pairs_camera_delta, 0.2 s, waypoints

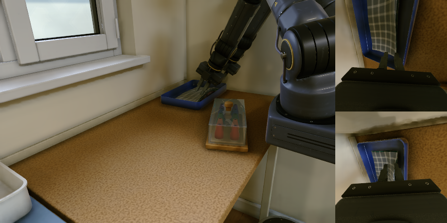R 257 -162 1240, -37 71 60, 73 62 -29, 17. L 146 -94 1087, -37 71 60, 72 63 -29, 17. Base. Camera 397, -4 -93 -37

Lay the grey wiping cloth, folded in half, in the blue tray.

R: position x=+12 y=-20 z=-19 rotation rx=+0.0 ry=+0.0 rz=+0.0 | L: position x=+13 y=-19 z=-17 rotation rx=+0.0 ry=+0.1 rz=-0.2 | base forward=+0 left=+0 turn_left=+0.0
